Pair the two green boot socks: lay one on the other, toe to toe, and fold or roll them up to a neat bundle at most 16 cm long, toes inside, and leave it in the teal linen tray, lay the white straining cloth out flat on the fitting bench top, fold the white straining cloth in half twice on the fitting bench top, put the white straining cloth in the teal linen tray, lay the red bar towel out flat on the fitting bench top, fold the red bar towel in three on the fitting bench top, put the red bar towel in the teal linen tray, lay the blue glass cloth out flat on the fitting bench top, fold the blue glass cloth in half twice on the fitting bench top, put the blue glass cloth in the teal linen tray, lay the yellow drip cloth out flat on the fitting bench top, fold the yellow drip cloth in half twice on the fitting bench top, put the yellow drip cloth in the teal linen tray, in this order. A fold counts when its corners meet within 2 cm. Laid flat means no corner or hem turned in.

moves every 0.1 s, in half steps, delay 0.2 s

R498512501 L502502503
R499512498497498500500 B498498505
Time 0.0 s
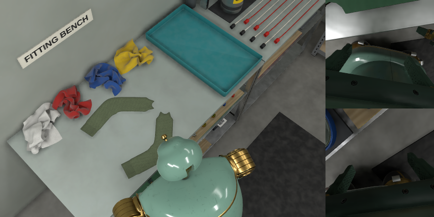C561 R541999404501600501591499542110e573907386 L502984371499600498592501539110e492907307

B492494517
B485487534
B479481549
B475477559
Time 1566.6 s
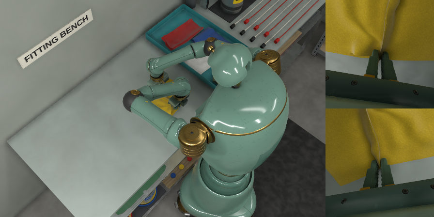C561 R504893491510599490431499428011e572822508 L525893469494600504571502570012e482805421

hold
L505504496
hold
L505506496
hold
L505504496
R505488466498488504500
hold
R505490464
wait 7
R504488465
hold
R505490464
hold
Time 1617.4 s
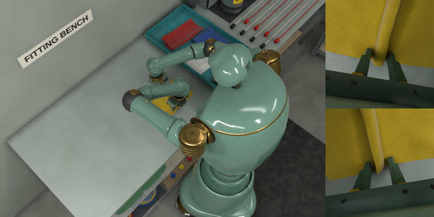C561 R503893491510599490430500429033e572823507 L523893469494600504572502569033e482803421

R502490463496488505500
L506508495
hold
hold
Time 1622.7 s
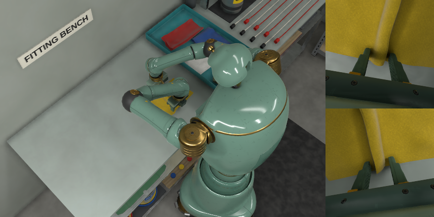C561 R503893491510599490430500429037e572823507 L523893469494600505572501569042e482803421

hold
L506508495
R502488463
hold
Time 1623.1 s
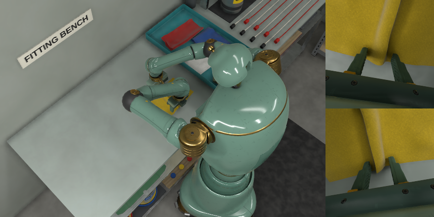C561 R503893491510599489430500429037e572823507 L523893469493600505572502569050e482803421

L506506495
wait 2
L505496494
L505486494499498498500
L505470496
L506456495499498498503
L505444496
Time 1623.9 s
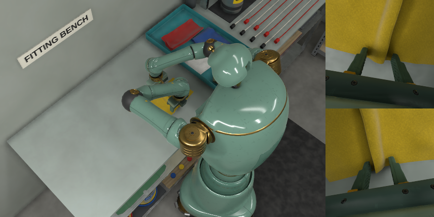C561 R503893491510599489430500429037e572823507 L524892468494600504572501569050e481802421

L506438498498498501497
L509436498
L509436496498500501497
L509440496
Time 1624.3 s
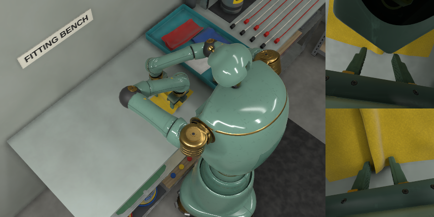C561 R503893491510599490430500429037e572823507 L524880468495600504571501570048e480793420

L510446497500500500500
L512460499
L509472498
L506486498
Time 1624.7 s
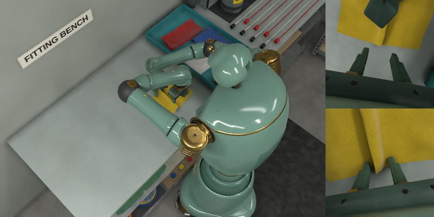C561 R503893491510599490430500429037e572823507 L525867467494600504571501570045e480782419

L506496498500500500503
hold
L506502501500500500497
hold
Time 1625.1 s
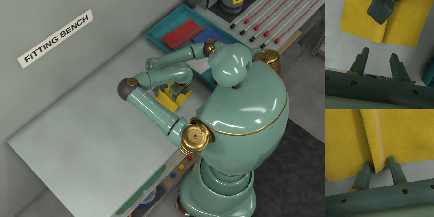C561 R503893491510599490430500429037e572823507 L525863467495600504571501570047e480779419

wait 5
L506502501
hold
hold
hold
L504510502
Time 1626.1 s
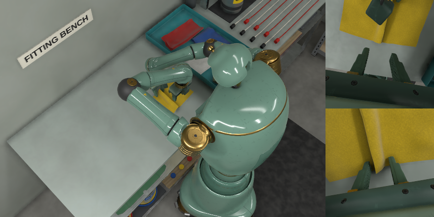C561 R503893491510599490430500429037e572823507 L525863467495600504571501570044e480779419

L504522505
L500534507
L499542508500500503500
L498552507
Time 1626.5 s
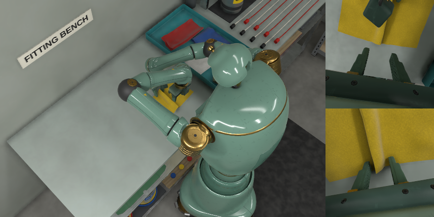C561 R503893491510599490430500429037e572823507 L525866468495600504571501570044e480781419

L500558503
L503562500
L506560501
L506554501
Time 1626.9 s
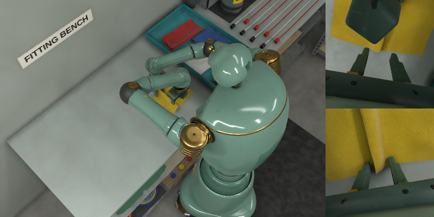C561 R503893491510599490430500429037e572823507 L523878469494600503571502570044e481789421

L506548501
L504540499
L503528498
L503514498
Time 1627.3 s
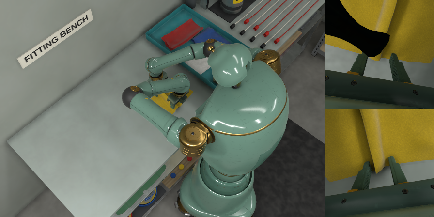C561 R503893491510599490430500429037e572823507 L524889470494600503571502570044e482798422

hold
hold
hold
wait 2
L503500498
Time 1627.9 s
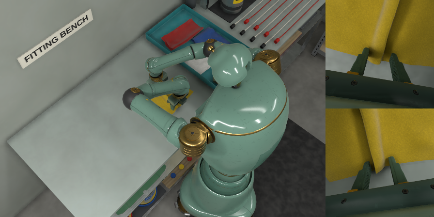C561 R503893491510599490430500429037e572823507 L524892470494600504571502570044e482801422

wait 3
L504506495
L502512493
L504516495
L503514498
L505512496
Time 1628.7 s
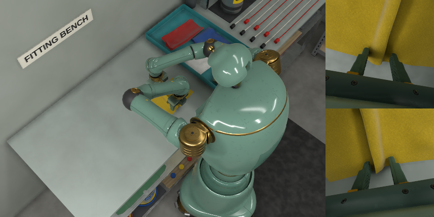C561 R503893491510599490430500429037e572823507 L523893470494600504571502570044e482802422

hold
L505508496
L505506496
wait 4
L505506496500500500497
hold
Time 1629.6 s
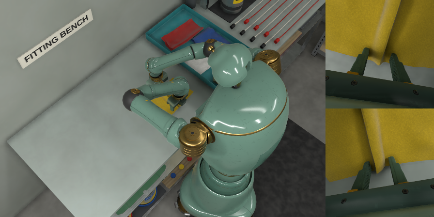C561 R503893491510599490430500429037e572823507 L523893470494600504571502570044e482803422

R503490460 L505506496498500501497
hold
hold
R501488462
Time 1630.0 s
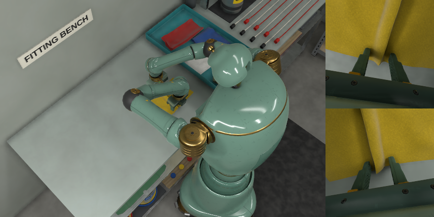C561 R503893491510599490430500429037e572823507 L523893470494600503571502570040e482803422

L505506496500500500497
hold
L505506496500500500497
hold
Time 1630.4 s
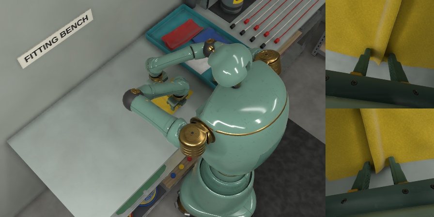C561 R503893491510599490430500429037e572823507 L523893470494600504571502570037e482803422

R503488460496486505497 L505506496498500501497
hold
R503490460498488507497
hold
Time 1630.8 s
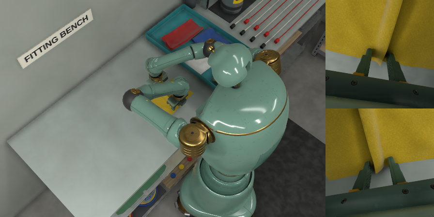C561 R503893491511599489430500429035e571823507 L523893470494600503571502570031e482803422

R503488460 L505508496500500500497
hold
L505506494
hold
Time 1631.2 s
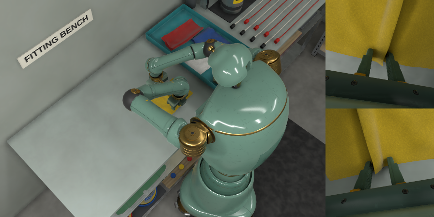C561 R503893491510599490430500429032e572823507 L523893470494600504571502570028e482803422

R501488462496486505505 L505506496
hold
R504490462496488505497
hold
R503488460 L505508496
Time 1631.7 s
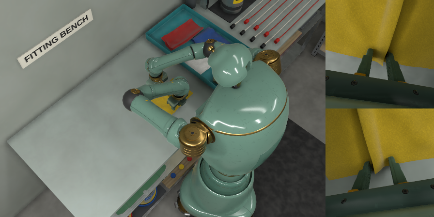C561 R503893491510599490430500429037e571823507 L523893470494600504571502570028e482803422

hold
hold
L505506496
hold
hold
hold
hold
R503490460
hold
R503488460
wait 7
R503490460
hold
R503488460 L505508496
hold
L505506496
hold
hold
hold
hold
hold
R503490460
hold
R503488460
hold
hold
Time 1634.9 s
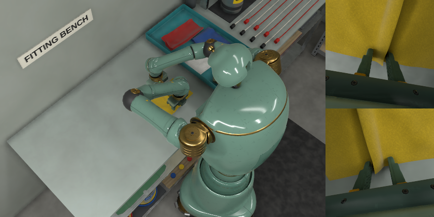C561 R503893491510599490430500429034e572823507 L523893470494600504571502570028e482803422

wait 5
R503490460
hold
R503488460
L505508496
hold
L506506495
hold
hold
R501486462 L505504496
R502484463496486505497 L505502496
R502480463496486505496 L505500496
hold
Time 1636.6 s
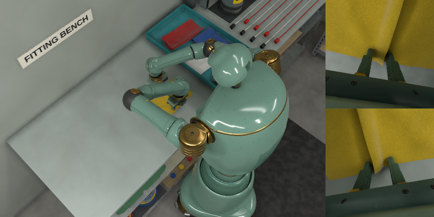C561 R503893491510599490430500429034e572823507 L523893470494600504571502570028e482803422

hold
R503482460498488507497 L506500495501500502497
L506500495501500502496
hold
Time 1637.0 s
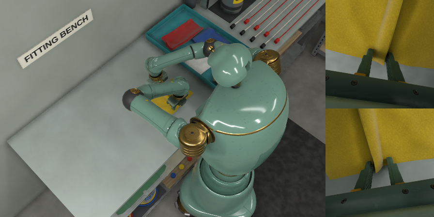C561 R503893491510599489430500428027e572823507 L523893470494600504571502570026e482802422

hold
R501484462498488504497 L504502495498500501497
R502484463498488504508
R502482463
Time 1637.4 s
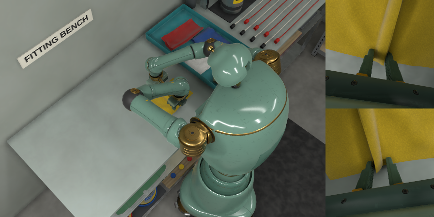C561 R503893491510599489430499429024e572823507 L523893469494600504571502571021e482802422

R502482463498488507497
hold
R502484463496488505508
hold
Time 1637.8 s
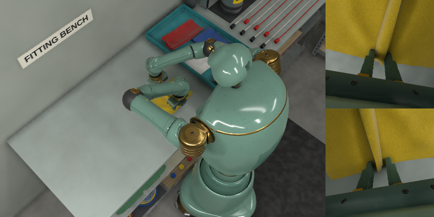C561 R503893491510599490430500429025e572823507 L523893469493600504571502571021e482802422

R503484460
hold
hold
hold
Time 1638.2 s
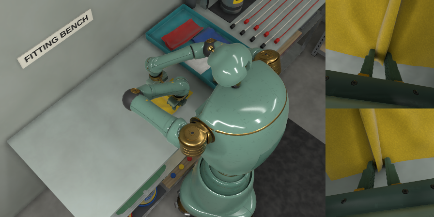C561 R503893491511599489430500429022e572823507 L523893469493600504571502571021e482802422

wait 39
R502482463499486506497 L504500499500500500497
R502482463499486506508 L503500498500500500496
hold
R502484463496488505497
